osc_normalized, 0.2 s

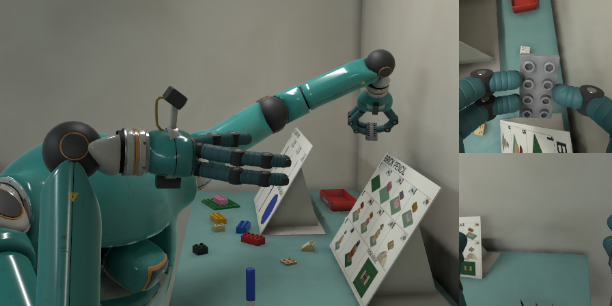R 460 -62 410, 58 81 -7, 80 -58 -12, 126, tips 0 -75 146, 12 74 147, -12 74 147. L 187 844 315, -33 51 -79, 87 50 -4, 25, tips 0 23 130, 12 -19 131, -12 -19 131. Base. Camera 922 -703 548, -61 77 -17, 78 62 -1

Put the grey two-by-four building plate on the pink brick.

[0.000, 0.000, 0.000, 0.000, 0.000, 0.000, -1.00, 0.000, 0.000, 0.000, 0.000, 0.000, 0.000, 0.000, 0.000, 0.000, 0.000, 0.000, 0.000, 0.000, 0.000, 0.000, 0.84, 0.000, 0.000, 0.000, 0.000, 0.000, 0.000, 0.000, 0.000, 0.000, -0.104, 0.108, 0.083]
